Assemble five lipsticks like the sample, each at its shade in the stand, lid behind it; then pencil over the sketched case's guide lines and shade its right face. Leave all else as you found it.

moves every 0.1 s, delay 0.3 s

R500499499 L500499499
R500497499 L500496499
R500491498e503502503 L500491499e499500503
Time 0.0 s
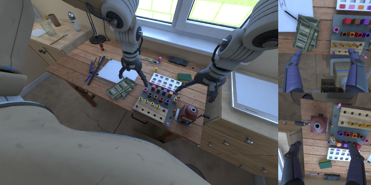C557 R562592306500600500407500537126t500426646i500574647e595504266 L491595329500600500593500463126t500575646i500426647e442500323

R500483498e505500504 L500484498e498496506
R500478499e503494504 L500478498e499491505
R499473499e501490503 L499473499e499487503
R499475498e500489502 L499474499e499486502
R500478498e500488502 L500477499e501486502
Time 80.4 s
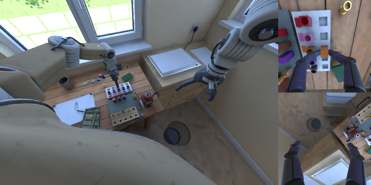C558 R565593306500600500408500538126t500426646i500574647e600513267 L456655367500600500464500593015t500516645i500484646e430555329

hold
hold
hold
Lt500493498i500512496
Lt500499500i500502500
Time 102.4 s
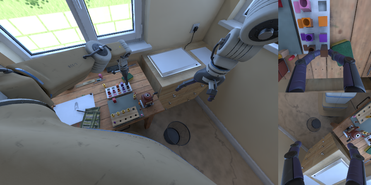C559 R565593306500600500408500538126t500426646i500574647e600513267 L474651374500600500464500593015t500515646i500483646e460558325

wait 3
L498498495
L498499495
L499500496
L499500496
L499499496
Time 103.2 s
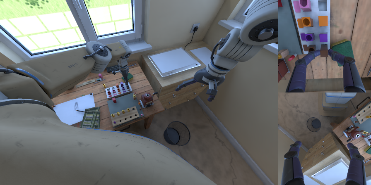C559 R565593306500600500408500538126t500426646i500574647e600513267 L474652374499600500464500593015t500515646i500483646e460558325

L499500496
L499500496
L499500497
L499500497
L499500496
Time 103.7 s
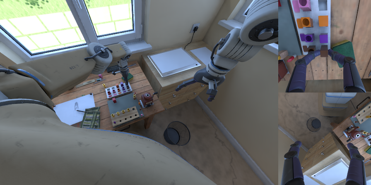C559 R565593306500600500408500538126t500426646i500574647e600513267 L474653374500600500464500593015t500515646i500483646e460559324

L499500496
L498500496
L499500496
L499497496
hold
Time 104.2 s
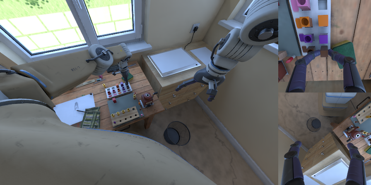C558 R565593306500600500408500538126t500426646i500574647e600513267 L474654374500600500464500593015t500515646i500483646e461560324

hold
hold
hold
hold
Lt500492497i500513495
Lt500498499i500504499
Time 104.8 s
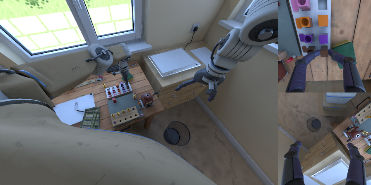C559 R565593306500600500408500538126t500426646i500574647e600513267 L474654374500600500464500593015t500515646i500483646e461560324

Lt500501500i500499500
Lt500503500i500497500
Lt500504500i500496500
hold
Lt500503500
Lt500502500
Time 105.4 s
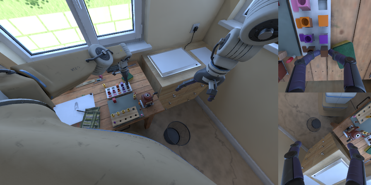C558 R565593306500600500408500538126t500426646i500574647e600513267 L474654374500600500464500593020t500518646i500481646e461560324

Lt500502500
hold
Li500499500
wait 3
L499496496
L499489496
L498481497
L498476496
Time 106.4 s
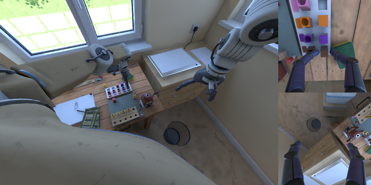C559 R565593306500600500408500538126t500426646i500574647e600513267 L474654374500600500464500593028t500523646i500478646e461560324

L497476495500499500500
L490478498501496499500
L481482501502492498500t500501500
L473489504503489497500
L469496507503487496500
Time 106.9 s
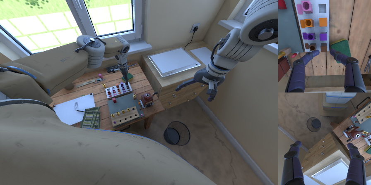C559 R565593306500600500408500538126t500426646i500574647e600513267 L474646374500600501463499593028t500523646i500478646e454553328

L470499508503486496500
L471499509504486496500t500501500i500499500
L470498509504486497500
L469497509504486497500
L470497509504486496500
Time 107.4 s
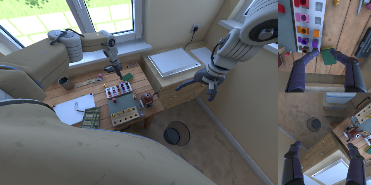C559 R565593306500600500408500538126t500426646i500574647e600513267 L461642379504600507445497583029t500523646i500478646e434550331

L470498509504486496500i500499500
L470497509505486497500
L471497508505487497500
L470498509504486497500
L471498509504486497500t500501500
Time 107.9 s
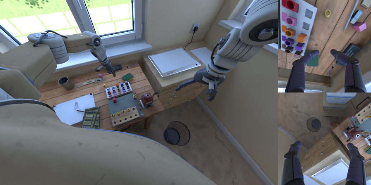C559 R566593306500600500408500538126t500426646i500574647e600513267 L444642385508599515424496565031t500524646i500477646e419550328

L471498510505486496500
L470498509505486496500
L470498510504486497500
L471500510504486497500i500499500
L477505508504489498500
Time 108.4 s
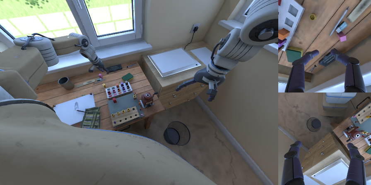C559 R566593306500600500408500538126t500426646i500574647e600513267 L428642391509596525410497543032t500525646i500476646e410552325

L482510504503492498500
L490510501502495499500
L497507499
L501506497
L502505497
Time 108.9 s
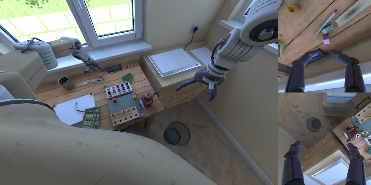C559 R566593306500600500408500538126t500426646i500574647e600514267 L415644397508594532403500524033t500525646i500475646e409555324

hold
L501499497
hold
hold
hold
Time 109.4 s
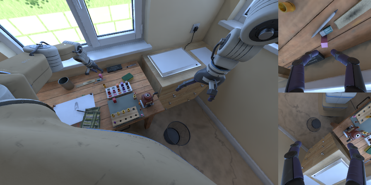C559 R566593306500600500408500538126t500426646i500574647e600514267 L413649398507594533402500521033t500525646i500475646e412558324

hold
L501497496
L502497495
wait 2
L500497497
hold
L500500497500498500500
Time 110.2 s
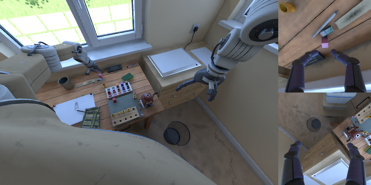C559 R566593306500600500408500538126t500426646i500574647e600514267 L414649397507594534402500521033t500525646i500475646e411558324

L500505496500495500500
L500508495500494500500
L500507496
L500505496t500498500i500502500
L501503496t500495499i500507499
L502503497t500499500i500502500
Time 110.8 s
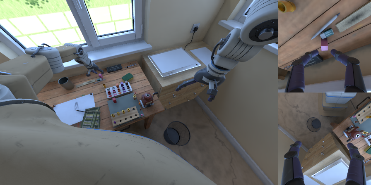C559 R566593306500600500408500538126t500426646i500574647e600514267 L413652397505594534401500515033t500525646i500475646e412559323

L501504497t500501500i500499500
L501504497i500497501
L501504497
L501502497
L501499497
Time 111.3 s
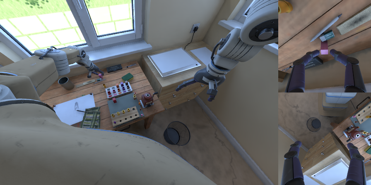C559 R566593306500600500408500538126t500426646i500574647e600513267 L413655397505594534401500515029t500524646i500478646e417562324

hold
hold
Lt500496500i500505500
hold
Lt500496500i500505500
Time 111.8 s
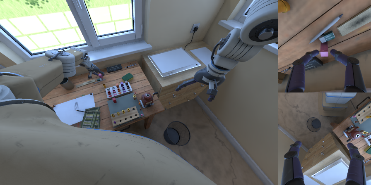C559 R566593306500600500408500538126t500426646i500574647e600513267 L413657397505594534401500515031t500524646i500476647e422565325

Lt500496500i500505500
Lt500496500i500505500
Lt500496501i500505500
Lt500499500i500504499
Lt500493497i500512495
Lt500488494i500520491
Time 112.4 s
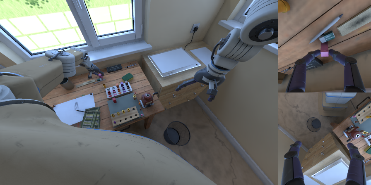C559 R566593306500600500408500538126t500426646i500574647e600513267 L413657397505594534401500515019t500518646i500482647e422565325

Lt500485494i500522490
Lt500485494i500522490
hold
hold
hold
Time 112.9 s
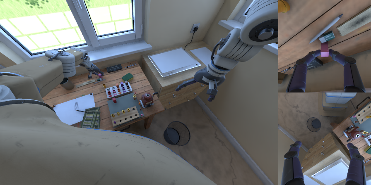C559 R566593306500600500408500538126t500426646i500574647e600514267 L413657397505594534401500514016t500517645i500485646e422565324

hold
L501496495
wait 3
L501490496501499500500e490496499
L501482496
L500476495500500500500e475494494
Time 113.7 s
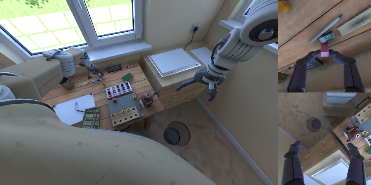C559 R566593306500600500408500538126t500426646i500574647e600513267 L413657397505594534401500515015t500516645i500485646e421564324

L500474496
L501475495
L502475496
L504477493500503500500
L509482489500508500500
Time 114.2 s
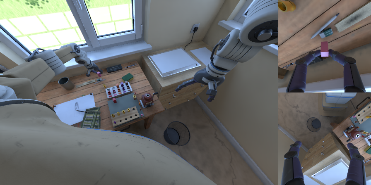C559 R566594306500600500408500538126t500426646i500574647e600514267 L413649397504594534401500514015t500516645i500485646e410562322

L514489485500513499500
L517494481499515499500
L519497480499516500500
L520498480500517500500
L519498479500518500500
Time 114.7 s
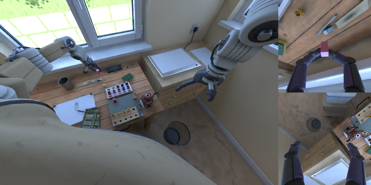C559 R566594306500600500408500538126t500426646i500574647e600514267 L416640393508594534403500525015t500516645i500485646e400559318

L518497479500518499500
L519498479500517499500
L520498479500517500500
L520498479499517500500
L520497480499517500500
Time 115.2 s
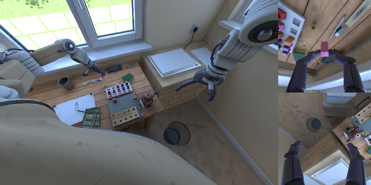C558 R566594306500600500408500538126t500426646i500574647e600514267 L426640383518594529416499554015t500516645i500485646e394558314

L520498480500517500500
L519499480500517500500
L519499480500518499500
L520499481500517499500
L517503482500515500500
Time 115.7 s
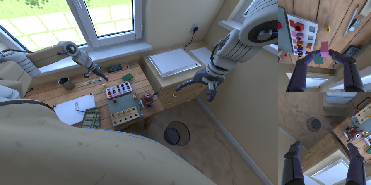C558 R566594306500600500408500538126t500426646i500574647e600514267 L437640372526594522437499577015t500516645i500485646e392558312

L514510485499512500500
L508516491499507500500
L503519497
L500515498
L500507498
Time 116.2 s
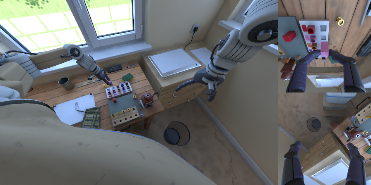C558 R566594306500600500408500538126t500426646i500574647e600514267 L446642363531594513461500592015t500516645i500485646e393560312

L500502498501500500500
L500501498
L500501498
L501501499
L501501499
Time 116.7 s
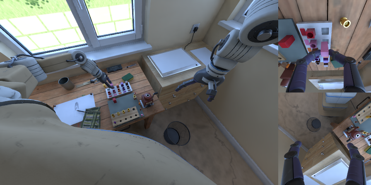C558 R566594306500600500408500538126t500426646i500574647e600514267 L447649362532594512464500593015t500516645i500485646e395563312

L501501499
L500500499
L500499498
hold
hold
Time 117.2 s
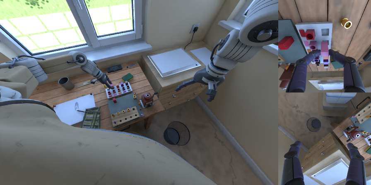C558 R566594306500600500408500538126t500426646i500574647e600514267 L447651362532594513464500593015t500516645i500485646e396564312

hold
hold
L500498499
L500499501
hold
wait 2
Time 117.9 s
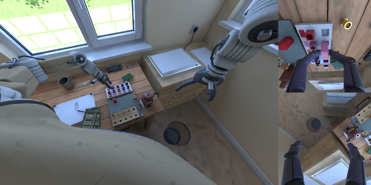C558 R566594306500600500408500538126t500426646i500574647e600514267 L447651362532594513464500593015t500516645i500485646e395564312

hold
L501499500
L502499500
L502500499
L501501499
L500502499
L500501498
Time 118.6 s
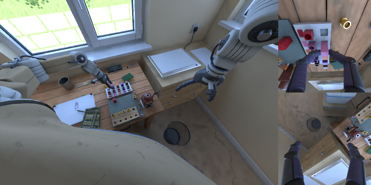C558 R566594306500600500408500538126t500426646i500574647e600514267 L447652363532594513463500593015t500516645i500485646e396564313

L501501498
L501502499
L500502499
L500501499
L500501499
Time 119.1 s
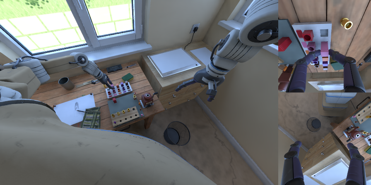C558 R566594306500600500408500538126t500426646i500574647e600514267 L447653363532594513464500593015t500516645i500485646e397565313

L500501499
L500501499
L500502499
L500502499
L500498498
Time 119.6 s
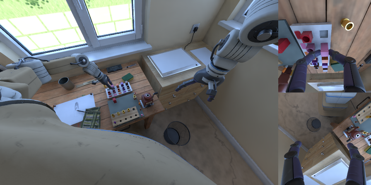C558 R566594306500600500408500538126t500426646i500574647e600514267 L447655363532594513464500593015t500516645i500485646e398566313

hold
hold
hold
hold
hold
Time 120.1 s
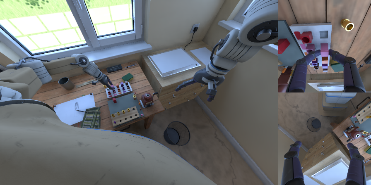C558 R566594306500600500408500538126t500426646i500574647e600514268 L447655364532594513463500593015t500516645i500485646e398566313

Lt500490496i500515494
Lt500497499i500505499
Lt500501500i500499500
Lt500503500i500497500
Lt500505500i500496500
hold
Lt500502500i500497500
Lt500501500
Li500498500
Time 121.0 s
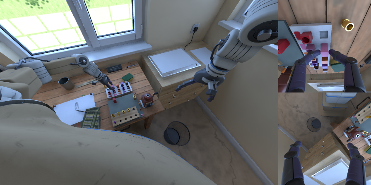C558 R566594306500600500408500538126t500426646i500574647e600514267 L447655363532594513463500593023t500521646i500481647e398566313

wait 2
L500488499t500501500
L500479498
L502477493499500502500
L505480486498500504500
L507487477497500507500
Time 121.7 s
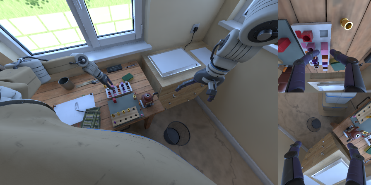C558 R566594306500600500408500538126t500426646i500574647e600514267 L447653363532594513463500593028t500523646i500478647e397565313

L509495470496500509500
L510498466496500509500
L510498465496500510500
L510498466495501510500e516501511
L511499466495501510500e520497515
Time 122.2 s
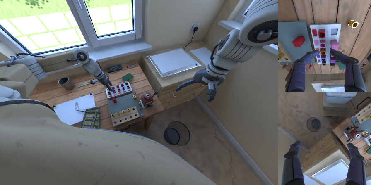C558 R566594306500600500408500538126t500426646i500574647e600514267 L450646353521597509463500593029t500523646i500478647e396562313

L509502469496500510500e523496516
L508504472496500509500e524497515
L505502484497500506500
L502500493
hold
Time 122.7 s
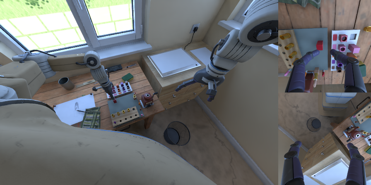C558 R566594306500600500408500538126t500426646i500574647e600514267 L454647335503600502464499593029t500523646i500478647e403562318

hold
L501502499
L501505499e502499502
L500506498
L500507498
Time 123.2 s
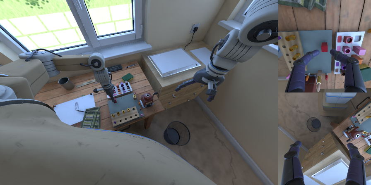C558 R566594306500600500408500538126t500426646i500574647e600514267 L454648333500600500464500593029t500523646i500478647e407562320

L500507498e502501500
L500507499501499500500
L500507499
L500507498
L501503499
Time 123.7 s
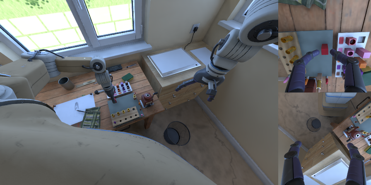C558 R566594306500600500408500538126t500426646i500574647e600514267 L454652332500600500464500593029t500523646i500478647e408562321

hold
hold
Lt500496500i500505500
hold
Lt500496500i500505500
Lt500496500i500505500
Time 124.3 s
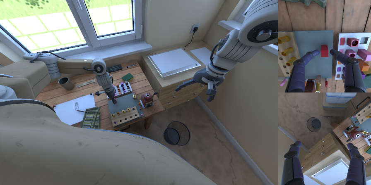C558 R566594306500600500408500538126t500426646i500574647e600514267 L454655333500600500463499593029t500523646i500478647e408563320

Lt500496500i500505500
Lt500501500i500501499
Lt500496498i500508496
Lt500491496i500515493
Lt500487495i500519492
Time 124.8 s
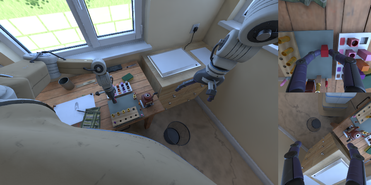C558 R566594306500600500408500538126t500426646i500574647e600514268 L454655333500600500463499593018t500518646i500483647e408563320

Li500517493
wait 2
L500489499e501491504
L500480499
L500476499e500481507
L501477499e501479508
